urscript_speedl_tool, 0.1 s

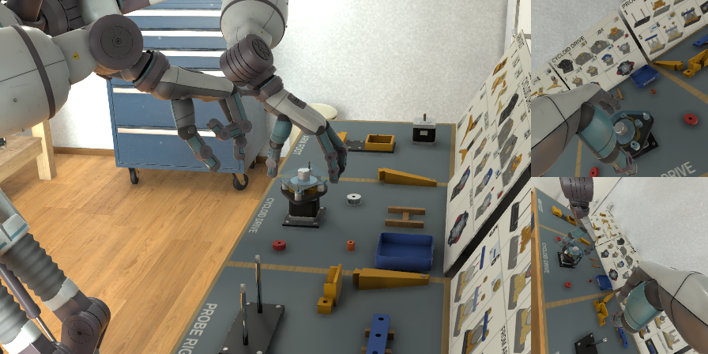R -81 433 1180, 29 95 -13, 85 -20 48, 11, tips 22 36 153, 23 81 155, 9 54 92. L 55 589 1490, 0 100 0, -97 0 23, 108, tips 21 6 153, 34 -122 154, 9 -122 154. Base. Camera 691, -1 37 93, 100 4 0

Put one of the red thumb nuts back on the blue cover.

speedl(in_tool([0.000, 0.000, 0.000, 0.00, 0.00, 0.00]), a=5) # right
rq_move(230) # right
set_thumb([0.000, 0.000, 0.000]) # right
set_index([0.000, 0.000, 0.000]) # right
set_middle([0.000, 0.000, 0.000]) # right
speedl(in_tool([-0.065, 0.009, -0.101, 0.00, 0.00, -0.16]), a=5) # left
rq_move(51) # left
set_thumb([0.000, -0.033, 0.000]) # left
set_index([0.000, 0.038, 0.000]) # left
set_middle([0.000, 0.037, 0.000]) # left
set_base([0.000, 0.000, 0.00])
